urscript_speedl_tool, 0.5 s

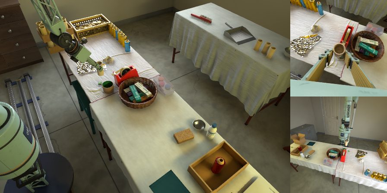R -315 832 1074, 35 85 39, 73 1 -68, 46. Base. Camera 1055, 0 72 69, 100 -1 0

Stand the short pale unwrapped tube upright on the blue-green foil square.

speedl(in_tool([-0.027, 0.283, -0.014, -0.22, -0.01, 0.38]), a=5)
rq_move(196)
set_base([0.000, 0.000, 0.000])
